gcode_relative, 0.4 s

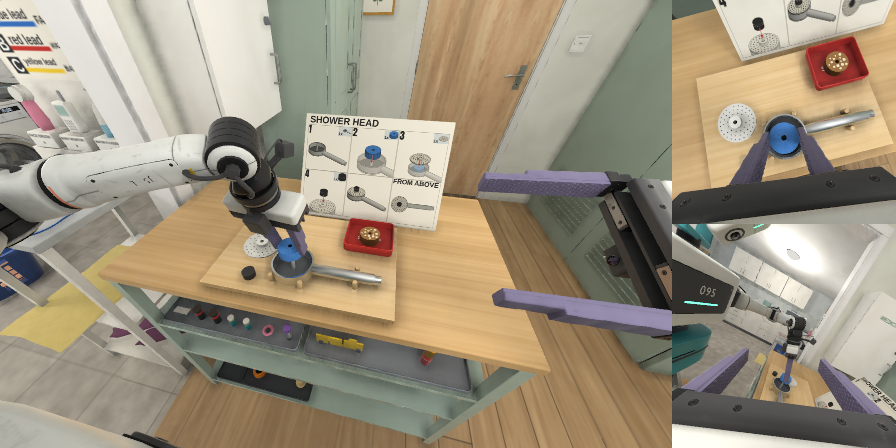R 380 -88 296, -7 100 -7, 94 9 34, 128. L 469 227 99, 32 -1 -95, -3 -100 0, 50. Camera 151 25 463, 73 22 -64, 29 -96 0

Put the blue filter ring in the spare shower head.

T2 G91 G1 X0.0 Y0.4 Z-28.3 A0.0 B0.0 C0.0 S41.4
